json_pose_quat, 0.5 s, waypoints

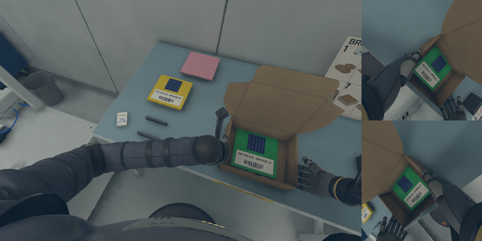R 333 -305 910, 38 82 -43, 27 -54 -79, 29, tips 56 104 75, 27 143 98, 4 153 103, -18 144 99, -40 122 87. L 360 -171 910, 4 -90 -44, -46 -40 79, 28, tips 55 -104 74, 27 -141 100, 4 -151 104, -18 -143 100, -40 -121 88. Base. Head 7 58. Camera 119 7 1475, 52 6 -85, 12 -99 0
{"right": {"position": [0.333, -0.305, 0.910], "rotation": [0.477, -0.845, -0.025, -0.240], "gripper": 0.029, "thumb": [0.056, 0.104, 0.075], "index": [0.027, 0.143, 0.098], "middle": [0.004, 0.153, 0.103], "ring": [-0.018, 0.144, 0.099], "little": [-0.040, 0.122, 0.087]}, "left": {"position": [0.360, -0.171, 0.910], "rotation": [0.511, 0.826, -0.193, 0.143], "gripper": 0.028, "thumb": [0.055, -0.104, 0.074], "index": [0.027, -0.141, 0.100], "middle": [0.004, -0.151, 0.104], "ring": [-0.018, -0.143, 0.100], "little": [-0.040, -0.121, 0.088]}, "base": [0.000, 0.000, 0.000], "head": [0.119, 1.018]}

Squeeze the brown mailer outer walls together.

{"right": {"position": [0.328, -0.321, 0.911], "rotation": [0.501, -0.829, -0.029, -0.247], "gripper": 0.021, "thumb": [0.055, 0.103, 0.075], "index": [0.027, 0.138, 0.102], "middle": [0.005, 0.144, 0.111], "ring": [-0.016, 0.134, 0.108], "little": [-0.040, 0.122, 0.086]}, "left": {"position": [0.360, -0.150, 0.913], "rotation": [0.539, 0.807, -0.193, 0.142], "gripper": 0.027, "index": [0.027, -0.143, 0.097], "middle": [0.004, -0.149, 0.106], "ring": [-0.017, -0.140, 0.102], "little": [-0.039, -0.119, 0.089]}}
